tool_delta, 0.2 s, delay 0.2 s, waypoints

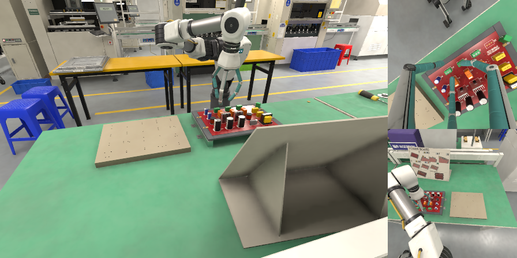R 122 327 769, -4 98 17, 65 15 -75, 49, tips 0 -31 200, 27 15 200, -27 15 200. Base. Camera 398, 0 53 85, 100 0 0

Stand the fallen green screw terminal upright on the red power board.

R535522494498496411499t500500500i500500500m500500500 B500500500
